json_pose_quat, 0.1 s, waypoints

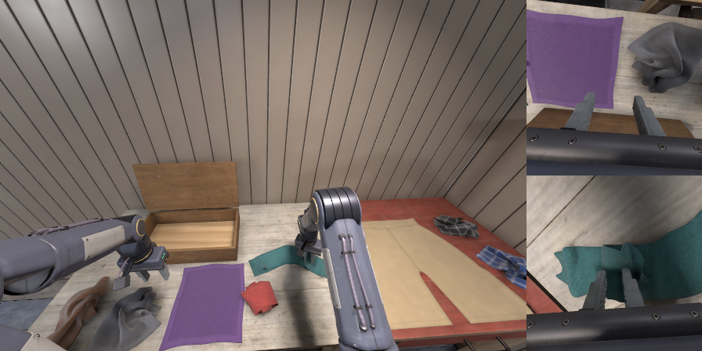R 496 -251 33, -9 -14 -99, 54 83 -17, 20. L 368 310 221, 0 -1 -100, 0 100 -1, 51. Base. Camera 61 -6 796, 83 -6 -56, -8 -100 0
{"right": {"position": [0.496, -0.251, 0.033], "rotation": [0.024, -0.283, -0.955, 0.080], "gripper": 0.020}, "left": {"position": [0.368, 0.310, 0.221], "rotation": [0.002, 0.002, 1.000, -0.003], "gripper": 0.051}, "base": [0.000, 0.000, 0.000]}

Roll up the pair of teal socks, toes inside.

{"right": {"position": [0.502, -0.242, 0.040], "rotation": [0.009, -0.284, -0.958, 0.028], "gripper": 0.027}, "left": {"position": [0.368, 0.310, 0.222], "rotation": [0.002, -0.002, 1.000, -0.002]}}
